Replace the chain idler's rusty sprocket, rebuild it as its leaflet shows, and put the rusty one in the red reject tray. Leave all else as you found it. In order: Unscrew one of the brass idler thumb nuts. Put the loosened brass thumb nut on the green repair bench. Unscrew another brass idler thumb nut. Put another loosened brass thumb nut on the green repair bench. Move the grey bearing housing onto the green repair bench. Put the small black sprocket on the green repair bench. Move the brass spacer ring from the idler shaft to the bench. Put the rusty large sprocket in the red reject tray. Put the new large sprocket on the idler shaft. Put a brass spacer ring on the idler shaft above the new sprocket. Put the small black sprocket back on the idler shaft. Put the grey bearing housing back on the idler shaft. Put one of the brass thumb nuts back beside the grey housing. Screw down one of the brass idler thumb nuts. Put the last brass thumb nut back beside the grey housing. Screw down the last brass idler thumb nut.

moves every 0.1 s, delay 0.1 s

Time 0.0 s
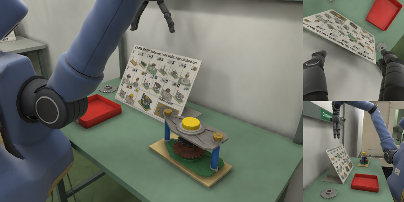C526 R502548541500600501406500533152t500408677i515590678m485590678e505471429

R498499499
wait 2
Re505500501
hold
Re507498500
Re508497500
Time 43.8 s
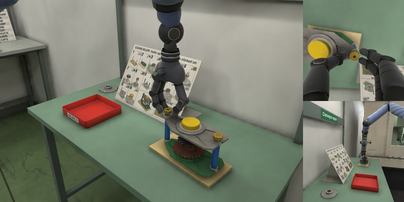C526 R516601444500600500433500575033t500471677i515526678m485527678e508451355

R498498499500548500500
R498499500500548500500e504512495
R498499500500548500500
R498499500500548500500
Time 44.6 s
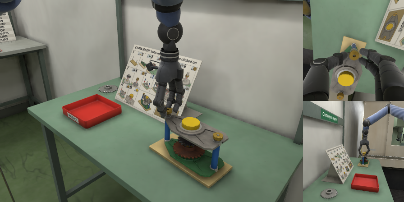C526 R515601444500600500561500579033t500471677i515526678m485527678e509457351

R499499500500508500500
hold
hold
R498498499500498500500t500502500i500499500m500498500
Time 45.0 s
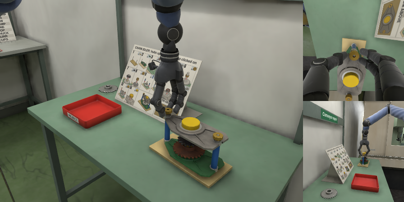C526 R515601444500600500571500571033t500471677i515526678m485527678e510458351

R498498498500495500500t500511500i500491500m500489500
R498498498500489499500t500512500i500489500m500488500
R499499499500481499500t500503499i500499500m500498499
R499499499500469500500t500506496i500495497m500495497
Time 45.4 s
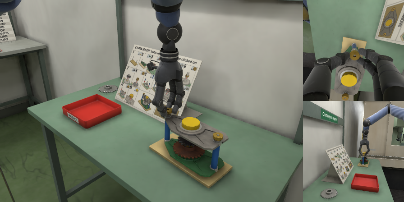C526 R515601443501600500562500579020t500479678i515522679m485520679e509457351

R500499499500459500500t500514493i500488495m500489495e500498503
R500498499500454500500t500519492i500483494m500485494
R500498499500452500500
R500498499500452500500t500518492i500483494m500485494
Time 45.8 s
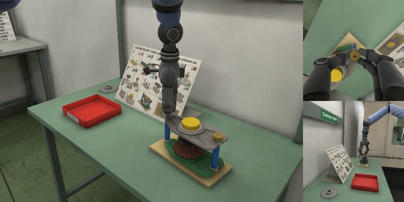C526 R516601444500600500504500600018t500480675i515522678m485520678e509455352

R500498499500453500500
R500498500500453500500
R499498499500453500500
R499498499500452499500
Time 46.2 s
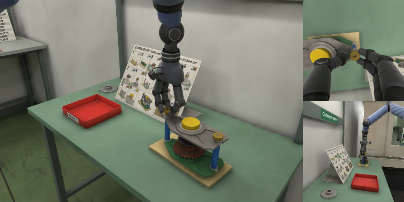C526 R516601444500600500438500578017t500481675i515522677m485520677e508452354

R499498499500452499500e500497506
R499498499500453500500
R499498499500453500500
R499498499500453500500
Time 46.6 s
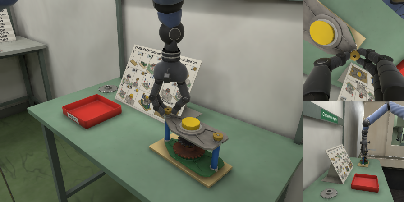C526 R516601445500600501402500518017t500481675i515522677m485520677e507449357

R499498499500452500500
R498498499500452499500
R498497499500453499500
R498497499500453500500
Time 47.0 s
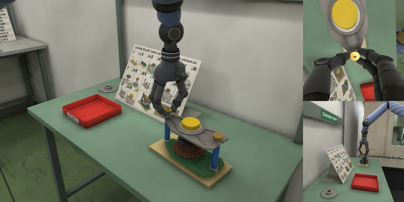C526 R516601445500600500414500448017t500480675i515521677m485519677e507446360

R499497499500453500500
R499497498500452500500
R499498498500453500500
R499498499501453500500
